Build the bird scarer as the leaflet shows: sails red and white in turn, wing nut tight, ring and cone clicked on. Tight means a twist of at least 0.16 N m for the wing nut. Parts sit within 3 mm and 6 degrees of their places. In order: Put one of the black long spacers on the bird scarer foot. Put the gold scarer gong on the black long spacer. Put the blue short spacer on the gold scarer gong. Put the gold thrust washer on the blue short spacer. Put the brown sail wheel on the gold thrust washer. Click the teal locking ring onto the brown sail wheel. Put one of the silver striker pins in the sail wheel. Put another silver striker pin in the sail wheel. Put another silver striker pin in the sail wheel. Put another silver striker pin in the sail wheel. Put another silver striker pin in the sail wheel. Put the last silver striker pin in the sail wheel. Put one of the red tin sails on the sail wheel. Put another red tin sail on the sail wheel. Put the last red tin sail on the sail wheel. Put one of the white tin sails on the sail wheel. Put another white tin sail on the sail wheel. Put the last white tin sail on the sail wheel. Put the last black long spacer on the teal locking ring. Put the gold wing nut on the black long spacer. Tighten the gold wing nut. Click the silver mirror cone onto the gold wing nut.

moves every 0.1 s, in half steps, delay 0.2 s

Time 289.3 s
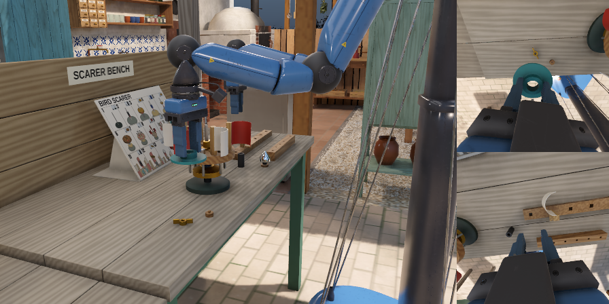C516 R507568643500600500537500593034e583521618 L474563486500600500560500580040e552518496

R519540535
R507538514502500499500
R501526504
R497514499
R499508498
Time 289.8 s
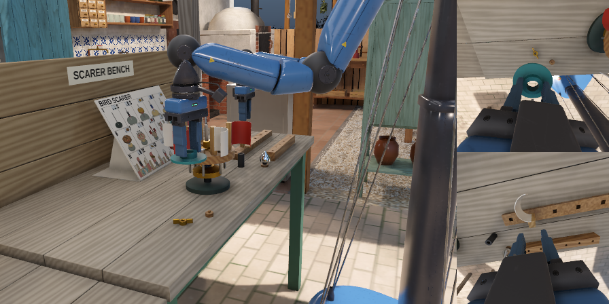C516 R514578654500600500540500592034e586521620 L474563486500600500560500580040e552518496

R500504500
R500502500
hold
hold
R500502500
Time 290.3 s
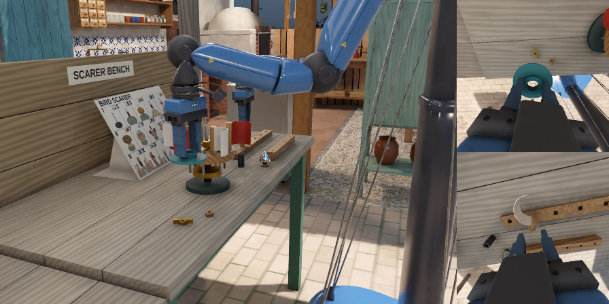C516 R513580654500600500540500592034e585521620 L474563486500600500560500580040e552518496

R498508501
R499512503
R499516503
R499520503
R499524503
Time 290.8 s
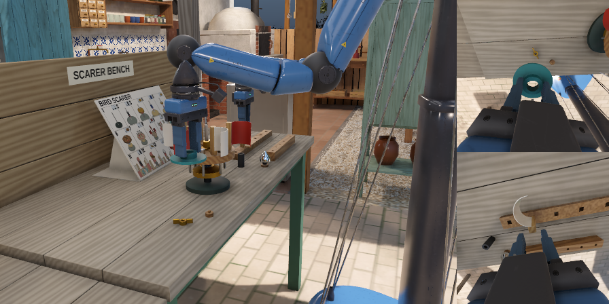C516 R513582654500600500540500592034e585521620 L474563486500600500560500580040e552518496

R499526503
R500526500
R500520500
R498514501
R500508500
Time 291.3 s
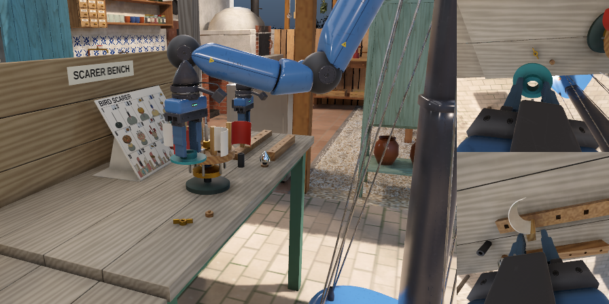C516 R513589655500600500540500592034e584521621 L474563486500600500560500580040e552518496

R502504499
hold
hold
R500500500500500500474
hold
